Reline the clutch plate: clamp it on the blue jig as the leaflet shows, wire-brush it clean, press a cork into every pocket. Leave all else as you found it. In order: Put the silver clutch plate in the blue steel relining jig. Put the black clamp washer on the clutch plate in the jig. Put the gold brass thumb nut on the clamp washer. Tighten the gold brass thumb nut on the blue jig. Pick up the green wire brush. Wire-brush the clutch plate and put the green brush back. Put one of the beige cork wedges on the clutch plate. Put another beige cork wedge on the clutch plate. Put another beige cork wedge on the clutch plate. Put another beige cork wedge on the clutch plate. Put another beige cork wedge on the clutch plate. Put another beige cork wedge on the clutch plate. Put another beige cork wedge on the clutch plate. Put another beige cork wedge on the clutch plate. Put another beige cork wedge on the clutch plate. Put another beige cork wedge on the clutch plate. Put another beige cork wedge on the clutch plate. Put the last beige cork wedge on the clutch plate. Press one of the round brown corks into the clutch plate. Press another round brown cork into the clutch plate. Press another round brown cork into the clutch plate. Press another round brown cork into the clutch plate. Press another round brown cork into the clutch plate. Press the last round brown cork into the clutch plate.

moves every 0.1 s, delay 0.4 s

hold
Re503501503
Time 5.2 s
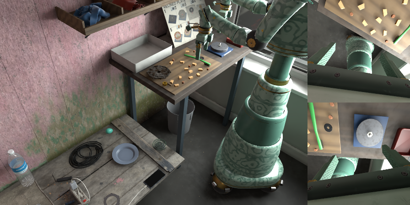C541 R607682644500600501548499588110e659628593 L562678556500600499547500588110e609627501

Re507502507
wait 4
B500505499
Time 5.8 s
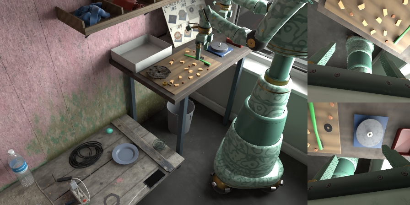C541 R607682644500600501548499588110e660628595 L562678556500600499547500588110e609627501

B500512496
B500520494
B500527492
B501534490
R500499499 B501540489
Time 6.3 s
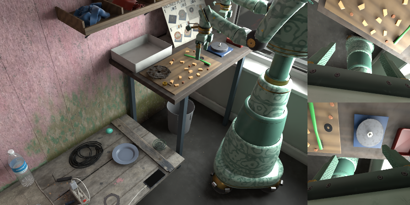C541 R607682644500600501548500588110e660628594 L562678556500600499547501588110e608627500

B501544487
B501548486
B501551486
B501553485
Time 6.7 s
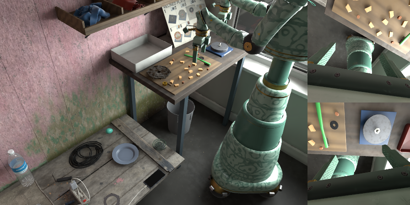C541 R604682635500600501550499587110e656628584 L557678548500600499549501587110e602627492

B501553485
B501551485
B501549486
B501545487
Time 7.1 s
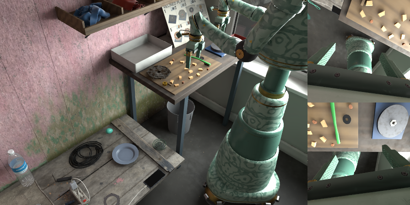C541 R598682619500600501554499584110e648628566 L547678534500600499553500585110e590627476

B501540488
B501535490
B500528492
B500521494
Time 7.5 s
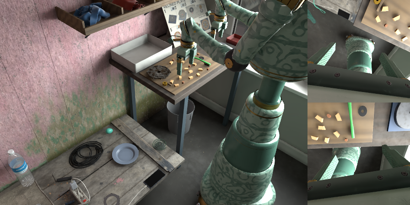C541 R590682601500600501558499582110e638628547 L536678519500600499557500582110e576627459

L502499501 B500513496
B500505499
hold
hold
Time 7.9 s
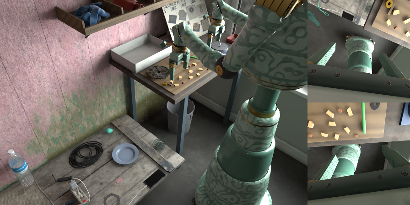C541 R585682590500600501560499580110e631628534 L527678509500600500559500581110e566627449

hold
hold
hold
R501500501501499499500
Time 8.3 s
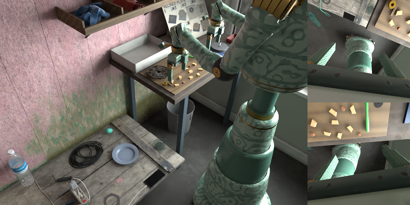C541 R584682588500600501561499580110e629628531 L526678507500600499560500580110e564628446

R502500503502498498500
R503500505504496497500
R504500507507493495500
R505500509509490492500e506501505
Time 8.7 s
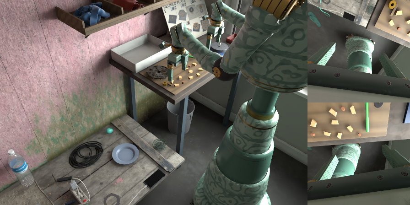C541 R583682588500600501561499580110e629628531 L526678507500600499560500580110e564628446

R505500512511487490500e508501508
R506499516513485488500e508501508
R506497518515482487500e509501508
R505496519517479485500e511501508
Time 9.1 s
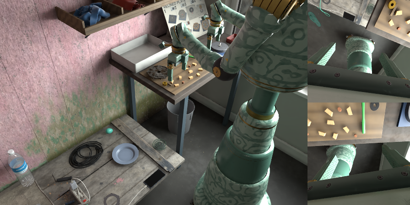C541 R585682590505600507555491583110e630629531 L526678507500600499560500580110e564628446

R504494519518477483500e511500508
R502492519520475481500e513500509
R499491517521472479500e515500510
R495491514522469478500e516500510
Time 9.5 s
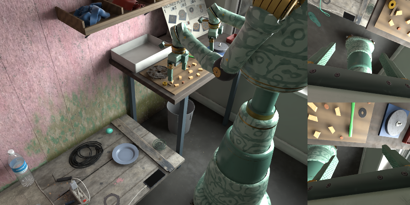C541 R587681597518594530531466589110e634629535 L526678507500600499560500580110e564628446

R490490510523467476500e517500511
R483489505524464475500e518499512
R471487499525459474500e517497514
R455484491526452472500e514494518
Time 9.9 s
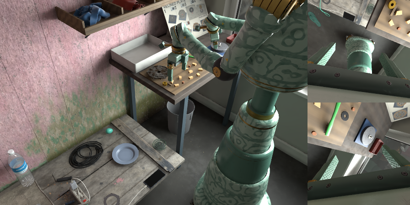C541 R587678605525572564482438577110e639629539 L526678507500600499560500580110e564627446

R440484479529446469500e510492522
R431488463531443468500e505490525
R430494451530444469500e499488525
R434497447527448473500
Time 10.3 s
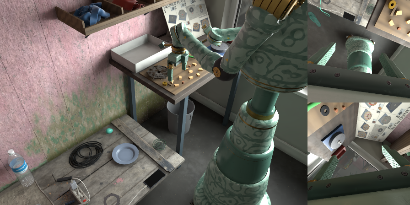C541 R579673607500536593426437524110e646628545 L526678507500600499560500580110e564628446

R441498447525453476500
R450498447524456478500
R460501448524458480500
R472506451525459481500
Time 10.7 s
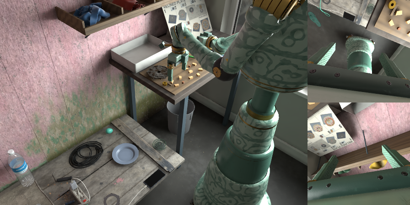C541 R550668592435511575424488436110e648624555 L526678507500600499560500580110e564628446

R484511457526460481500
R495515464527461481500
R506518473527463481500
R514519483526465481500
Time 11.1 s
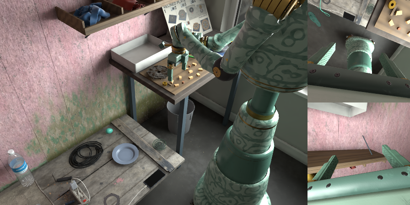C541 R528669568405520524485538409110e641619563 L526678507500600499560500580110e564628446

R520519492525466482500
R525517501524468482500e489484511
R528514508522470482500
R530512516521472483500
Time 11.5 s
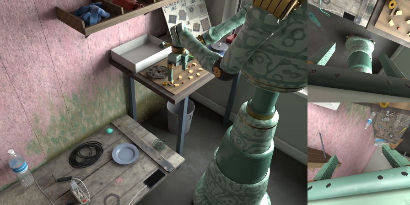C541 R526677552413547483548566442110e633611570 L526678507500600499560500580110e564628446

R530508522520474484500
R528504525518477484500
R526501527516480484500
R524498527514482486500
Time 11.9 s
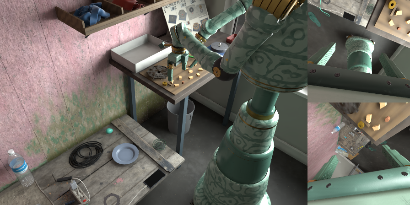C541 R538686553443577471580559500110e628603575 L526678507500600499560500580110e564628446

R521495526513484487500
R518494524511487489500
R515493521509489491500
R511493518507491492500
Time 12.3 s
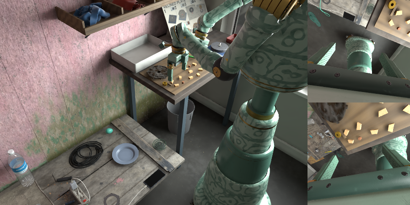C541 R551690564474595481584532544110e625597579 L526678507500600499560500580110e564628446

R508495513505494493500
R505496508503496496500
R503498504502498498500
R501499501
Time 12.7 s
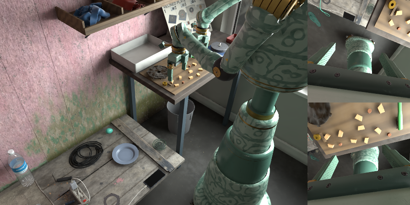C541 R560688576493600494576509565110e624592581 L526678507500600499560500580110e564628446

hold
hold
hold
hold
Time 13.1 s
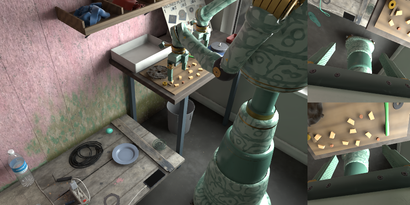C541 R563687580500600500571500570110e622590582 L526678507500600499560500580110e564628446

hold
R500499499
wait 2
L493500495500498500500
L484500488500496500500
L475499482500493500500
L469499476500489500500
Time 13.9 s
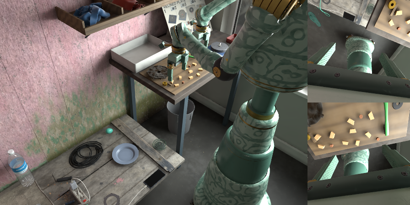C541 R563686580500600500571500570110e622590582 L526678507500600499560500580110e564628446

L465500469500485500500
L462500464500483500500
L464500462500483500500
L468500462500484500500e487499482
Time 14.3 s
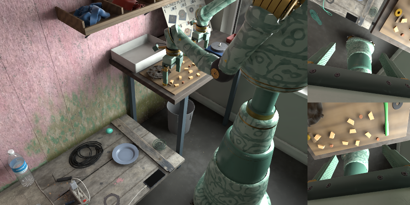C541 R563686580500600500571500570110e622590582 L517678501500600499553500585110e561628444

L474500465500487501500
L480499470500490501500
L486499478500494500500
L490500484499496500500
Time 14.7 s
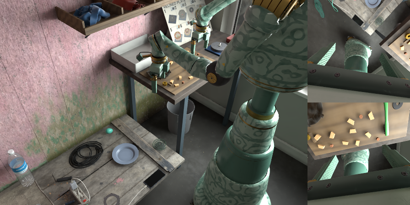C541 R563686580500600500571500570110e622590582 L502678485501600500529500596110e556627439

L494500491
hold
hold
L501499500
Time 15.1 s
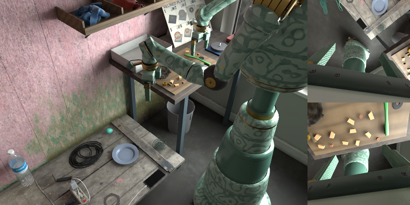C541 R563686580500600500571500570110e622590582 L493678474501600500516500599110e552627432

hold
L501500500
L500502500
Re502501503 L500503500e499504499
R501499500 L500503500e499506499
L501504500e500506500
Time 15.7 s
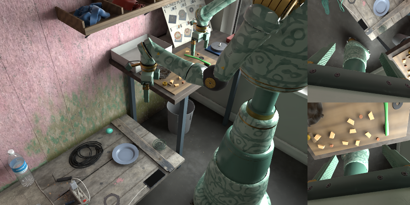C541 R563686580500600500571500570110e622590582 L492678472500600499515501599110e552627431

Re502502503 L501506500e500506500
Re502503503 L500508500e500508500
R500499499e502503504 L500508499e500509500
Re502504504 L500509499e500510500
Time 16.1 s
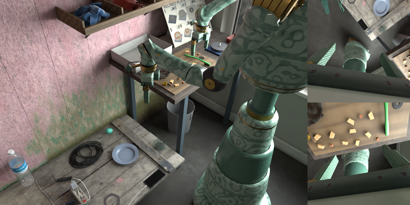C541 R563686580500600500571500570110e623591583 L492680472500600499515501599110e551629431

Re503504505 L501511500e500511500
Re503505505 L501511500e500512500
Re503505505 L500512500e500513500
Re503505506 L500514500e500515500
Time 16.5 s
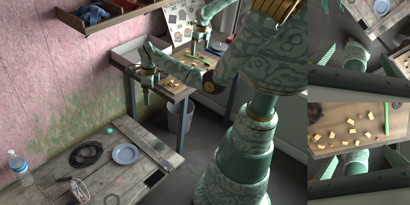C541 R563686580500600500571500570110e623592584 L492683472500600499515501599110e551632431

Re503506506 L500515500e500516500
Re503507506 L500515499e500516500
Re503507506 L500515500e501517500
Re503508506 L501517500e501518501
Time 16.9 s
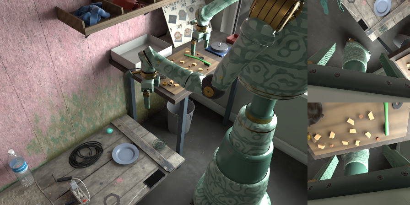C541 R563686580500600500571500570110e625594586 L493688472500600499515501599110e551637431

Re503508506 L501518500e500519500
Re503508506 L500518500e500520500
Re503509506 L500519499e500521501
R500499500e503509506 L500520500e500521500
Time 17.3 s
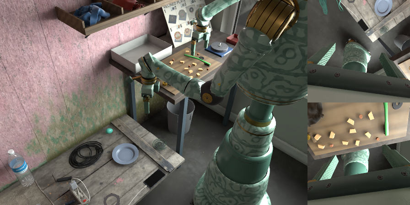C541 R563686580500600500571500570110e626597589 L492695472500600499515501599110e551645431

Re503509506 L500520500e500521500
Re503509505 L500520500e500521500
Re502509505 L501522500e500521500
Re502509505 L500522500e500521500
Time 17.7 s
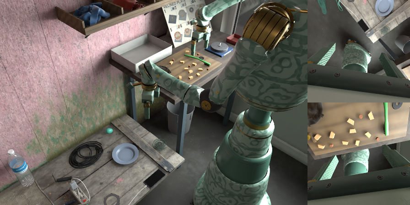C541 R563686580500600500571500570110e628601592 L492704472500600499515501599110e551653431

Re502510505 L500522499e500521500
Re502510505 L500522499e500521499
Re502509505 L501522500e500521499
Re501509505 L501521500e500521500
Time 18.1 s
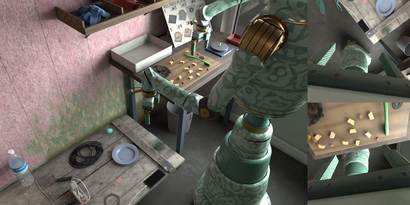C541 R563686580500600500571500570110e629605594 L493714472500600499515501599110e551663431

Re501509504 L500519500e500521500
Re501510504 L500519500e500521500
Re501510504 L500519499e500521501
Re501509504 L501520499e500521500
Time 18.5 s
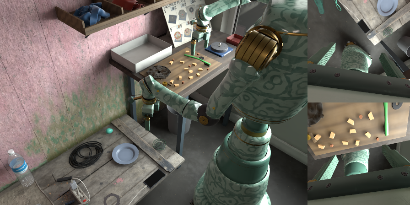C541 R563686580500600500571500570110e630609596 L493724472500600499515501599110e551672431

Re501509504 L501519500e500521500
Re501510504 L500519500e500521501
Re500510504 L500519500e500521501
Re500509504 L500519500e500521501
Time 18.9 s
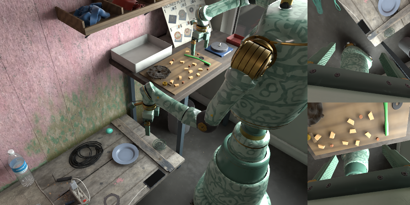C541 R563686580500600500571500570110e631613598 L492733472500600499515501599110e551682431

Re500509504 L501519500e500521501
Re500510504 L501519500e500521500
Re500510504 L500519499e500521500
Re500509503 L500520499e500521501
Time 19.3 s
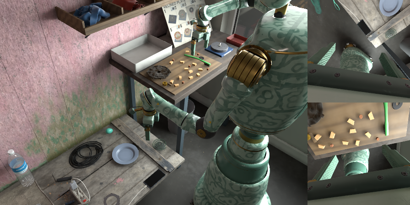C541 R563686580500600500571500570110e631618600 L492741472500600499515501599110e551691431

Re499509503 L500519500e500521501
Re499509503 L500519500e499521501
Re499510503 L500519500e500521501
Re499510503 L500518500e500521501
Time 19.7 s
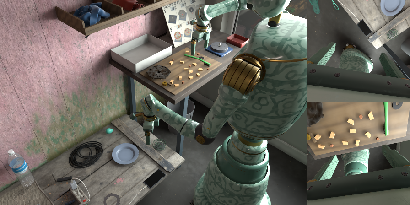C541 R563686580500600500571500570110e631622602 L493750472500600499515501599110e552701431

Re499509503 L500517500e500521501
Re499509503 L501516499e500521501
Re499510503 L500515499e500521502
Re498509503 L500515500e500520502
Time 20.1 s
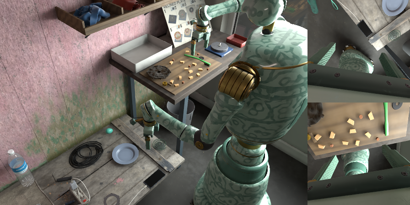C541 R563686580500600500571500570110e631626603 L493759472500600499515501599110e552710432

Re498508502 L500514500e500517502
Re499507502 L500513500e500514501
R500501500e499506502 L500511500e499512500
Re499505501 L501510500e499512500
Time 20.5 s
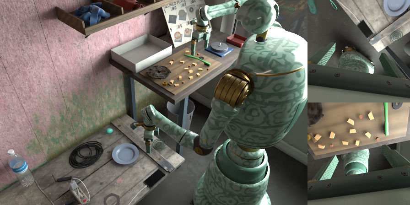C541 R563686580500600500571500570110e631631605 L493766472500600499515501599110e552720432

Re499505501 L501510500e500511500
Re499505501 L500509500e500509501
Re499504501 L500507500e500508501
L500506500e500507500
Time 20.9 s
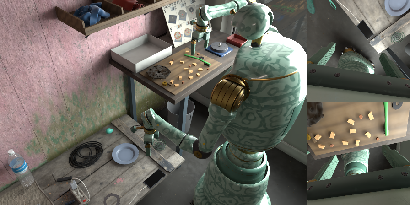C541 R563686580500600500571500570110e630634606 L492772472500600499515501599110e552726433

L500506499e500506500
L500504499e500505500
L501503500e500503500
Le500502500
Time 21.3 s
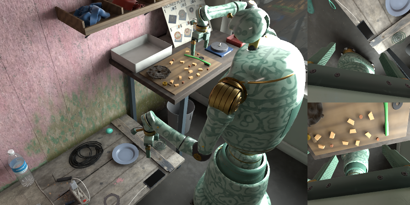C541 R563686580500600500571500570110e630635606 L492776472500600499515501599110e552731433

hold
hold
R499501500500500500495 L500500500
R492503499
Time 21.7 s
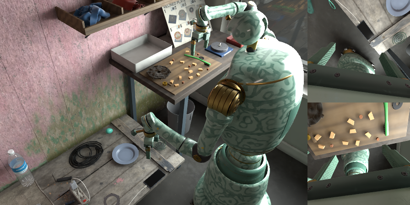C541 R563686580500600500571500570110e630636606 L492778472500600499515501599110e552733433

R482505499
R470508500
R462511500
R454513500
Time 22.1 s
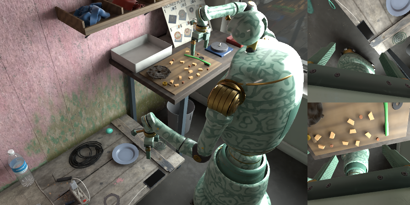C541 R563686580500600500571500570109e630637606 L493778472500600499515501599110e552733433

R448514499
R445515499
R445515499500500501500
R448514500
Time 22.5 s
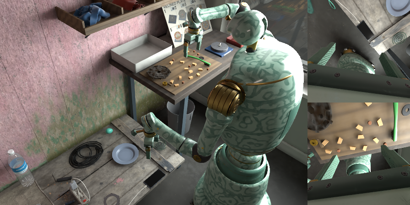C541 R550690580500600500571500570105e618638605 L492778472500600499515501599110e552733433

R451514500
R458512500
R465509499
R473507499
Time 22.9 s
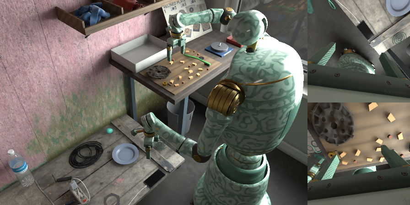C541 R527696580501600499571499570105e596642596 L492778472500600499515501599110e552733433

R480505500
R489502500
hold
hold
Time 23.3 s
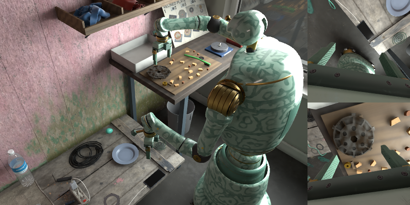C541 R508702579502600499571500570105e579648583 L492778472500600499515501599110e552733433

hold
hold
R502508500
R503518501
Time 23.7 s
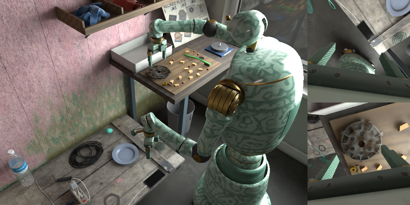C541 R502703579501600499571500570105e574650577 L492778472500600499515501599110e552733433

R504525501
R505528501
R504524501
R503517500
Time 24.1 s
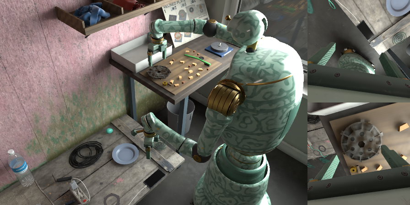C541 R503705579500600500571500570105e575651578 L492778472500600499515501599110e552733433

R502509499
hold
hold
R500499500
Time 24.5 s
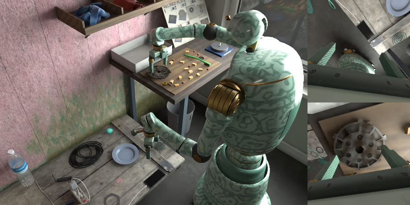C541 R504716580501600500571500570105e576657580 L492778472500600499515501599110e552733433

R500500500
R500502500
R500505500
R501506500
R501507499
R500506500
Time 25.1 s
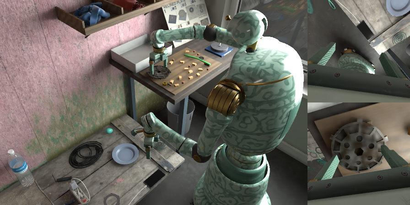C541 R504719580500600500571500570105e576658581 L492778472500600499515501599110e552733433

R500504500
R500502500501500501500
hold
hold
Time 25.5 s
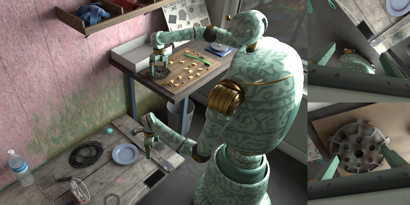C541 R505722580500600500571500570105e576660580 L492778472500600499515501599110e552733433

R501500500
hold
R501499500500500500475
hold
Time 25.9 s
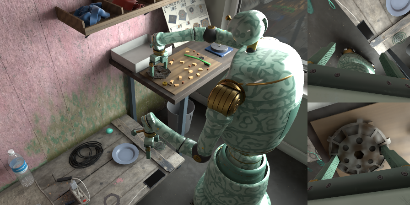C541 R504722580500600501571500570105e577660580 L493778472500600499515501599110e552733433

hold
hold
hold
hold
